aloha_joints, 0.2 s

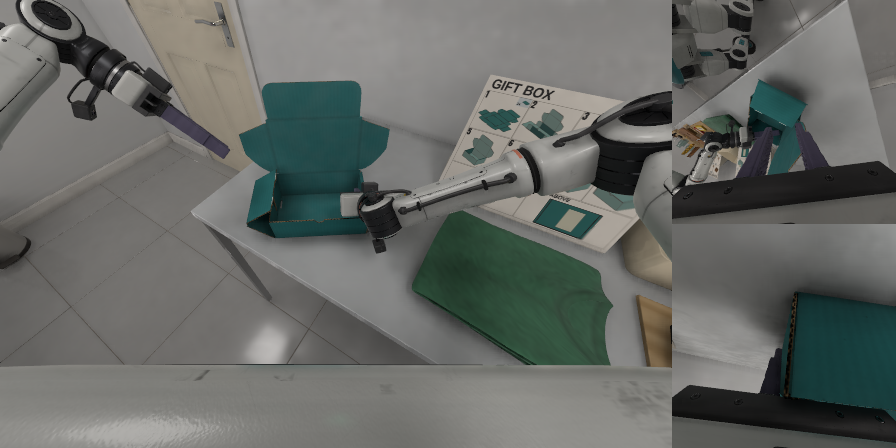R joints 91 19 -124 104 21 -67 115, 585 -68 28, 80 4 -60, -6 100 0, 9. L joints 78 46 -60 61 112 -96 -35, 559 250 191, -3 -64 -76, 79 46 -41, 42. Torso joints 332. Base. Head 0 54. Camera 141 0 491, 58 0 -81, 0 -100 0
[1.364, 0.796, -1.043, 1.057, 1.947, -1.676, -0.608, 0.33, 1.581, 0.338, -2.168, 1.817, 0.371, -1.161, 1.999, 0.07, 0.332, 0.000, 0.000, 0.000, 0.001, 0.948]

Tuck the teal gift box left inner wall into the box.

[1.299, 0.868, -1.041, 1.164, 1.983, -1.611, -0.280, 0.42, 1.540, 0.319, -2.184, 1.801, 0.294, -1.203, 2.050, 0.00, 0.332, 0.000, 0.000, 0.000, -0.001, 0.948]
